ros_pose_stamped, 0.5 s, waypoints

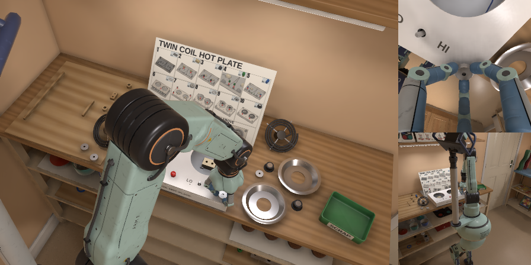R 315 -160 74, 1 -1 -100, 12 -99 1, 22, tips 0 -20 145, 16 9 145, -17 8 145. Base. Camera -177 -218 1030, 57 17 -80, 35 -94 5
pose: {position: {x: 0.3151, y: -0.1600, z: 0.0739}, orientation: {x: 0.998, y: 0.058, z: 0.002, w: 0.006}}
gripper: {position: 0.0216}
thumb: {thumb_x: 0.0000, thumb_y: -0.0197, thumb_z: 0.1453}
index: {index_x: 0.0159, index_y: 0.0085, index_z: 0.1450}
middle: {middle_x: -0.0165, middle_y: 0.0084, middle_z: 0.1455}
base: {forward: 0.0000, left: 0.0000, turn_left: 0.000}

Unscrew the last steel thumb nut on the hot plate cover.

pose: {position: {x: 0.3139, y: -0.1606, z: 0.0750}, orientation: {x: 0.803, y: 0.597, z: 0.000, w: 0.006}}
gripper: {position: 0.0070}
thumb: {thumb_x: 0.0000, thumb_y: -0.0069, thumb_z: 0.1386}
index: {index_x: -0.0003, index_y: -0.0004, index_z: 0.1353}
middle: {middle_x: 0.0014, middle_y: -0.0005, middle_z: 0.1351}
base: {forward: 0.0000, left: 0.0001, turn_left: 0.000}
